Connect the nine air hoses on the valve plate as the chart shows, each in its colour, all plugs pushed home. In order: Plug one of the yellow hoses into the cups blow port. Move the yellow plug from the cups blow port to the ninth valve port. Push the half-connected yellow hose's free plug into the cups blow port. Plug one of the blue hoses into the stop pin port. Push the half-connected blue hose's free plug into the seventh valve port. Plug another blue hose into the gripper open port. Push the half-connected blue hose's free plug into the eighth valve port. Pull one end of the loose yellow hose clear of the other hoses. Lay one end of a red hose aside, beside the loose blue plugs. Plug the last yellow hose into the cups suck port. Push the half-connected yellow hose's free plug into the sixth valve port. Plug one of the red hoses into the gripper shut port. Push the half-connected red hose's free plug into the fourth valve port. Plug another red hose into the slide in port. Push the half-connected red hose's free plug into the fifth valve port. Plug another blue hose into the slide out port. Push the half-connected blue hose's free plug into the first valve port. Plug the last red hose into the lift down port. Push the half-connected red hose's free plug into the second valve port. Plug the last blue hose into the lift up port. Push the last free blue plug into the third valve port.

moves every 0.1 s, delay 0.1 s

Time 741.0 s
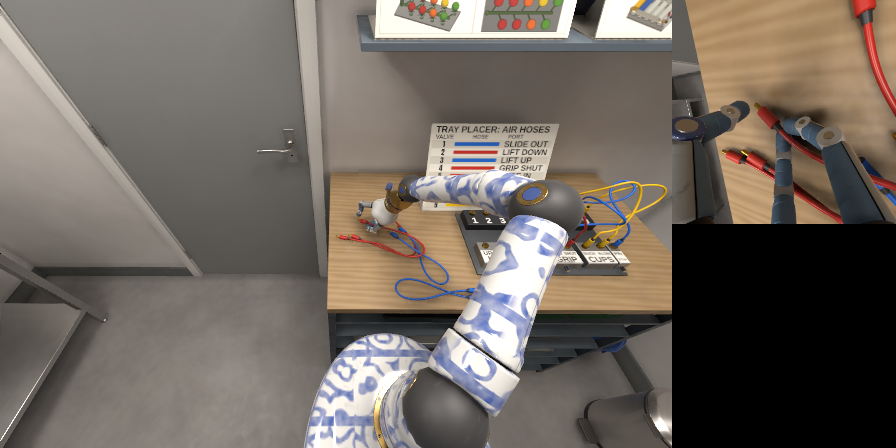C550 R531677402460586532569551448027t500451646i507504647m493504647e587579321 E500550

R503500497516500521500
R503500497516500521500
R503499499513500517500
R502499500
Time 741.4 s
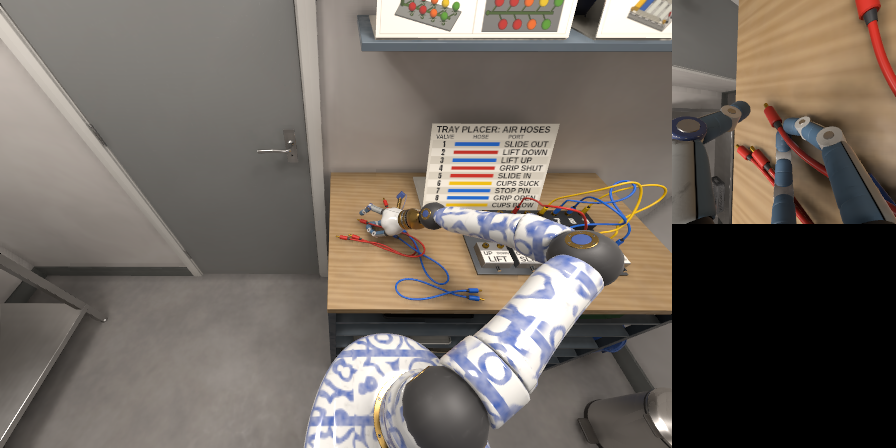C550 R531677402440564548552577462027t500451646i507504647m493504647e606600310 E500550

hold
hold
hold
hold
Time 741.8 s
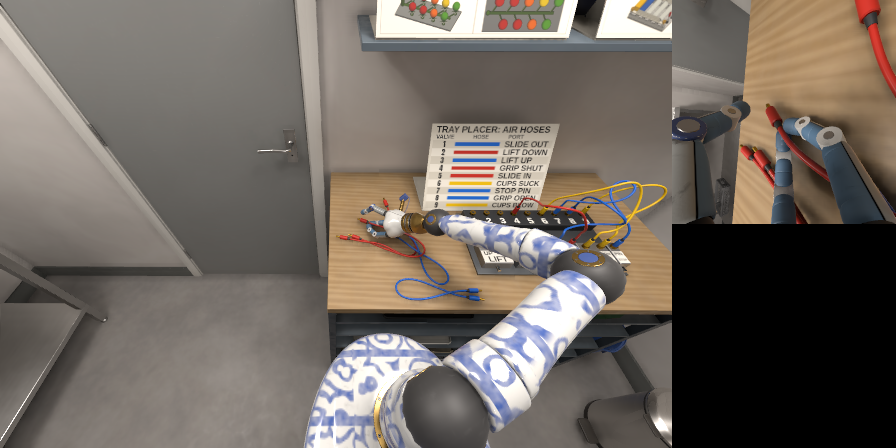C550 R532677402439562549550578463027t500451646i507504647m493504647e607602308 E500550

hold
Rt500510501
Rt500507502
Rt500507502
Rt500508501
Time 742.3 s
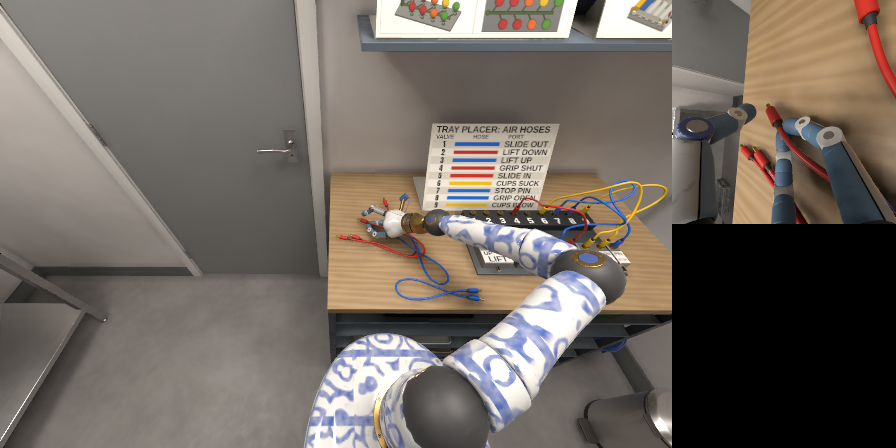C550 R532677402439562549550579463022t500459648i507504647m493504647e607603308 E500550

Rt500510500
Rt500510500
Rt500510499
Rt500510499
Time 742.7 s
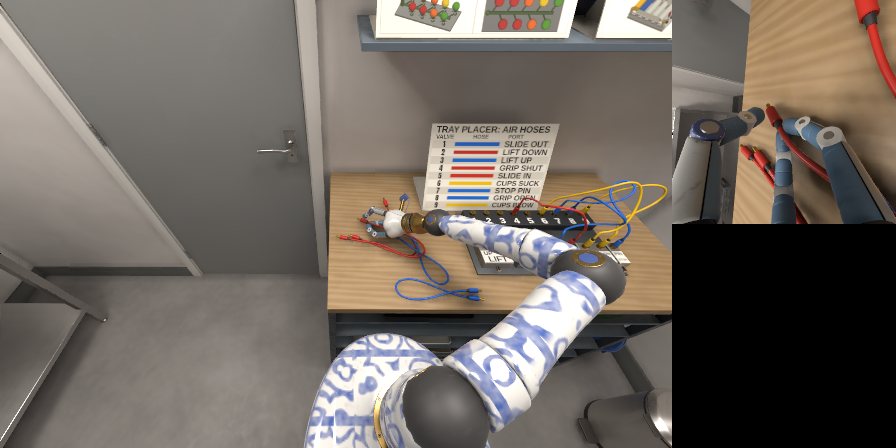C550 R532677402439562549550579463015t500470648i507504647m493504647e607603308 E500550

Rt500511498
hold
hold
hold
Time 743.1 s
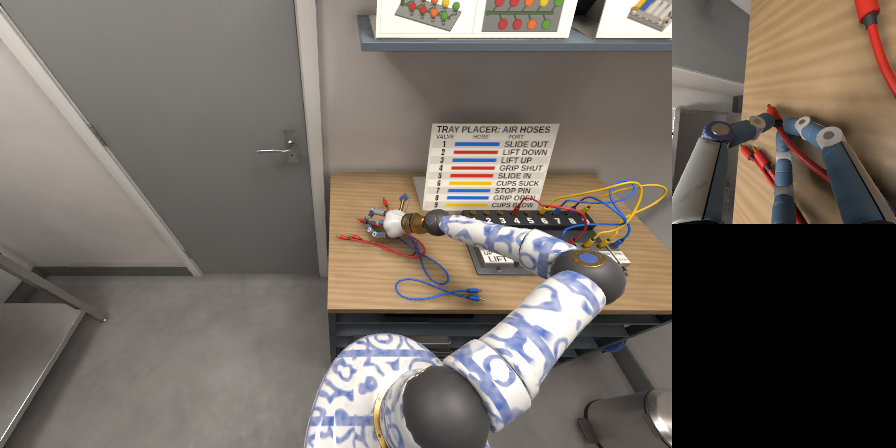C550 R532677402439562549550579463008t500480647i507504647m493504647e607603308 E500550

Rt500506501
Rt500505501
Rt500505501
Rt500505501
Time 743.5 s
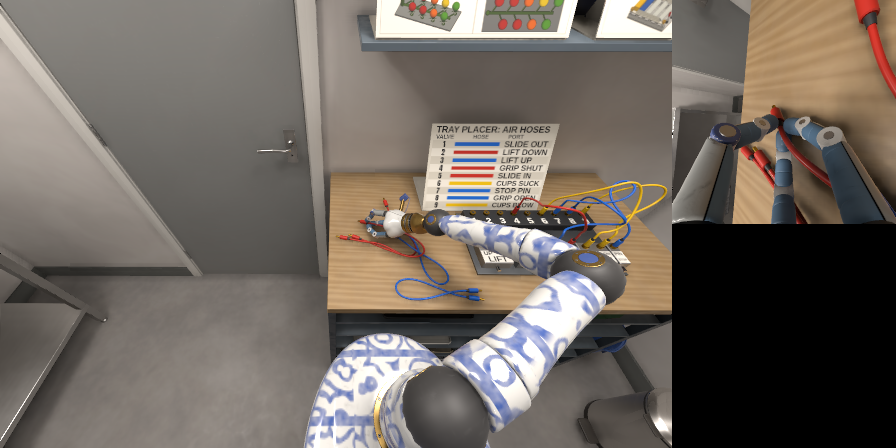C550 R532677402439562549550579463005t500485648i507504647m493504647e607603308 E500550

Rt500505501i500499499m501500500
Rt500506500
Rt500510496i500498498
Rt500512494m501498499
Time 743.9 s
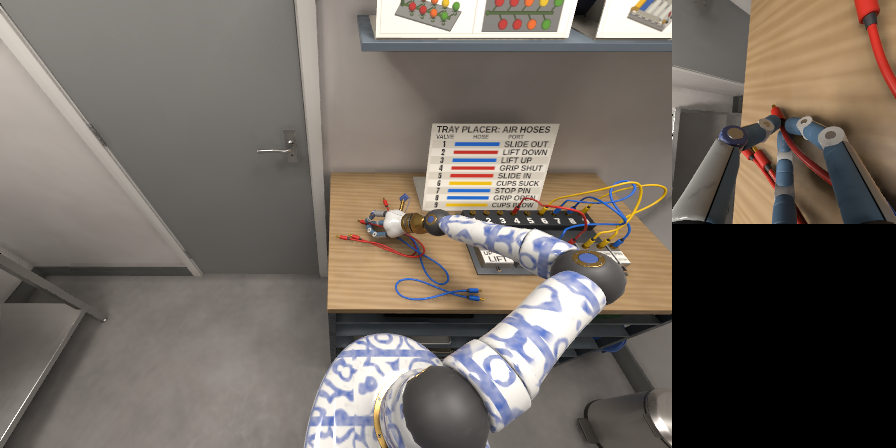C550 R532677402438562549550579463005t500488649i508506647m493506647e607603308 E500550

Rt500510494i499498499
Rt500508494i498497499m501495498
Rt500506495i497494499m501492497
Rt500505495i498494499m502490496
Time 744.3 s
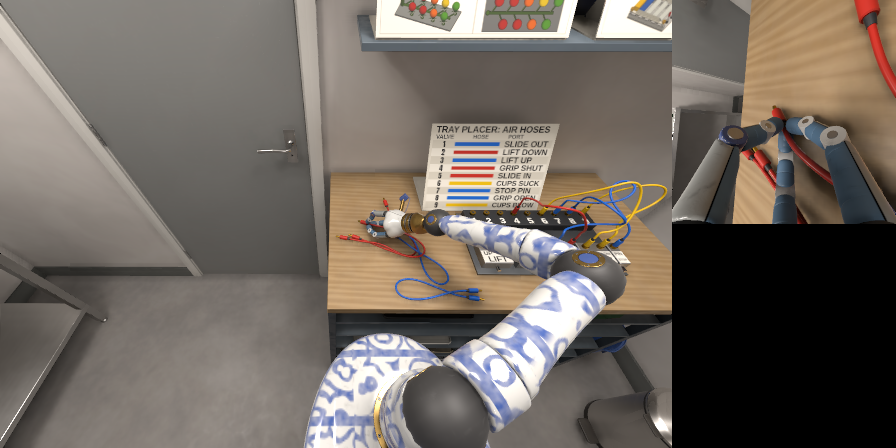C550 R532677402438562549550579463004t500490647i509506647m492506647e607603308 E500550

Rt500506495i498494500m504489496
Rt500508496i496494499m504490496
Rt500510496i495496498m504491497
R500494500499501499500
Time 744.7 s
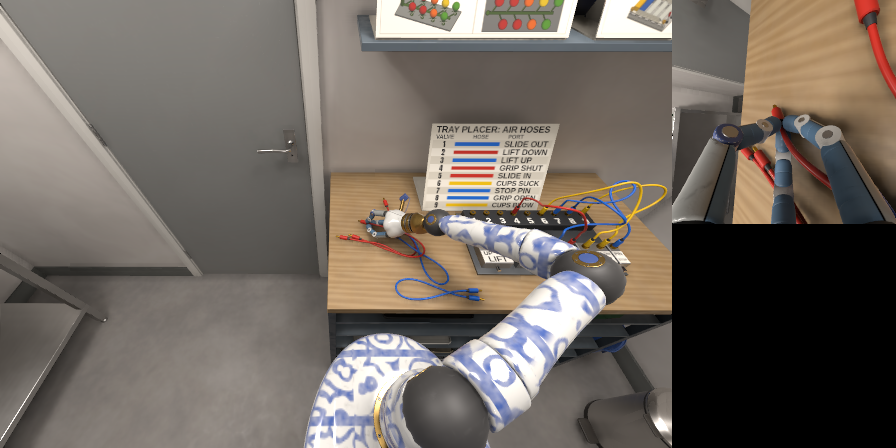C550 R532677402439562549550579463004t500488647i509502648m492504647e607603308 E500550

R502479499496502495500
R505464498493502491500
R506457495492501489500e478440498
R507457492492499489500e480449492
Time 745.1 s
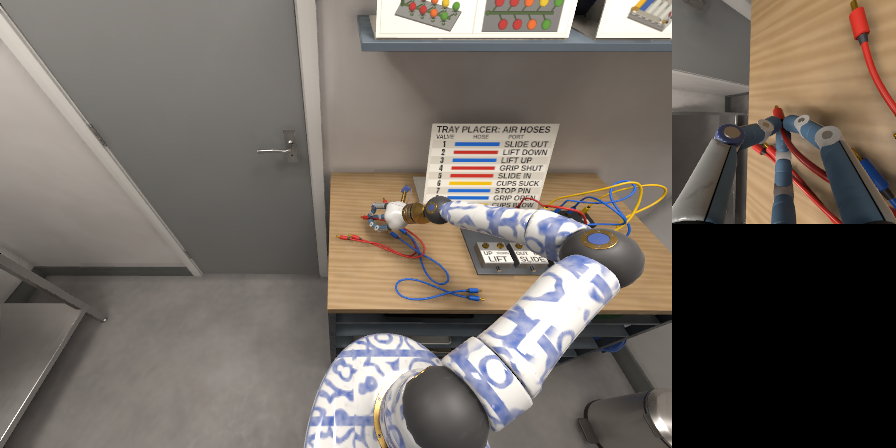C550 R534665401447572545557570456004t500488647i509502648m492504647e601583308 E500550

R509458491492497490500e484460489
R511459490492496491500e488468488
R513459489493496491500e490473488
R512461489493495492500
